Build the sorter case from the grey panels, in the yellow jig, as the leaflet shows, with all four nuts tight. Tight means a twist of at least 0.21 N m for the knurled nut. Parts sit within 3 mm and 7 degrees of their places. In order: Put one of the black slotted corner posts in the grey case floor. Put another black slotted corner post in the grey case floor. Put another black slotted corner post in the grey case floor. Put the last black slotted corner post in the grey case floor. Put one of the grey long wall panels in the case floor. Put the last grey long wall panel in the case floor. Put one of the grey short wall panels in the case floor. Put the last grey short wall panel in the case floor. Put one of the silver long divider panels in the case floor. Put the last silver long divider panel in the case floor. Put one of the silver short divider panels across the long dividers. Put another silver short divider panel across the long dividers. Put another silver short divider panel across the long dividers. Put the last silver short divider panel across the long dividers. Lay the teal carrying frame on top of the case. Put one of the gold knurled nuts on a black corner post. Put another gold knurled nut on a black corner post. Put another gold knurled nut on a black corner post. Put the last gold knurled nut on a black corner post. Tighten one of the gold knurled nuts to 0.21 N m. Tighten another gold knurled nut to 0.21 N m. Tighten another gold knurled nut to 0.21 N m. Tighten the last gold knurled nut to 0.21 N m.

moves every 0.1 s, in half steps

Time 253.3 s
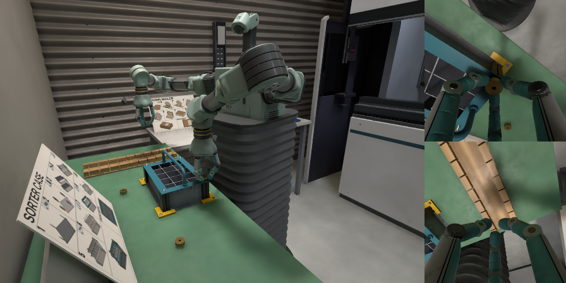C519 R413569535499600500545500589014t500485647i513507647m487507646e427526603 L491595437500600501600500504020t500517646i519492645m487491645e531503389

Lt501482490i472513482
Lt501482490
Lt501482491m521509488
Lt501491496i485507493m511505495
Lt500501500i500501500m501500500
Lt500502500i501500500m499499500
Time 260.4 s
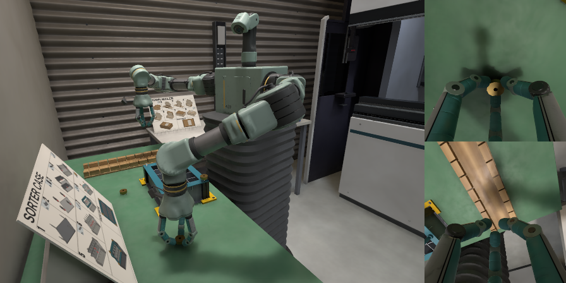C519 R414569535499600500545500589014t500485647i513507647m487507646e427526603 L476613380499600500506500600020t500518645i515492646m483491646e540523382

L494440522500470500500
L490442534500460500500
L485450541500452500500
L482458545500450500500
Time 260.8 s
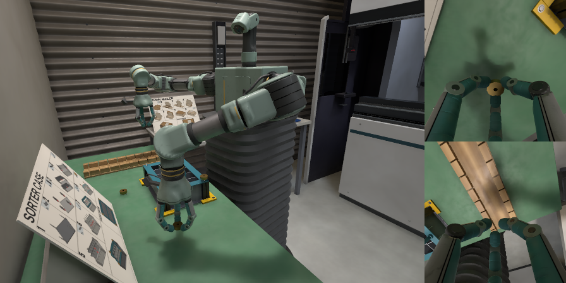C519 R414569535499600500545500589014t500485647i513507647m487507646e427526603 L474604384499600500487500599020t500518645i515492646m483491646e540518382

L482462545500448500500
L482466545500448500500
L483470547500448500500
L482474545500448500500
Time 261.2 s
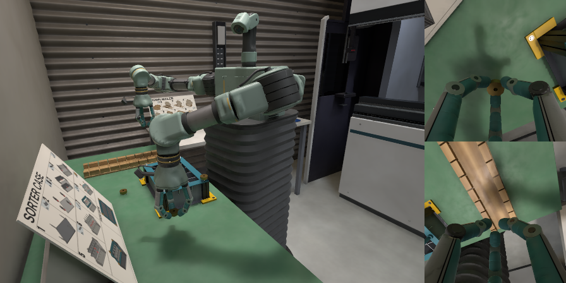C519 R413569535499600500545500589014t500485647i513507647m487507646e427526603 L470599392499600500459500591020t500518645i515492646m483491646e537515384

L484474544500450500500i475511485
L482474545501450502500
L483474547501448502500
L483474547501448502500
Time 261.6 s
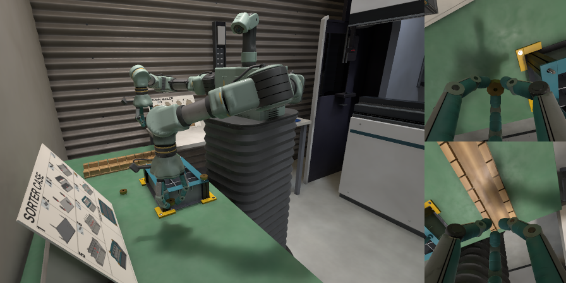C519 R413569535499600500545500589014t500485647i513507647m487507646e427526603 L467595399499600500434500576020t500518645i515491646m483491646e534513385

L482476548500448500500
L481476546500448500500
L483476547500448500500
L483476547500448500500
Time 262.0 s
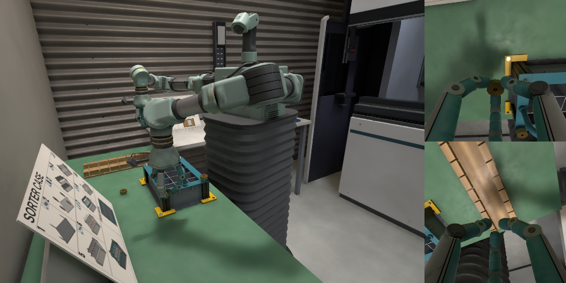C519 R414569535499600500545500589014t500485647i513507647m487507646e427526603 L464591407499600499415500553020t500518645i515491646m483491646e529512388

L483478547500448500500
L482480545500448500500
L482482545500450500500
L485488541500454500500
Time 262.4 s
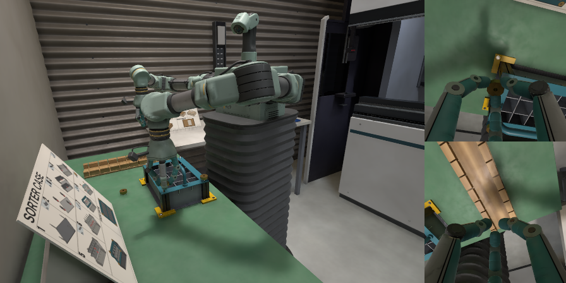C519 R414569535499600500545500589014t500485647i513507647m487507646e427526603 L460588414499600499404500526020t500518645i515491646m483491646e525511390

L488496535500462500500
L494510525500472500500
L496518516501482502500
L500516507501490502500
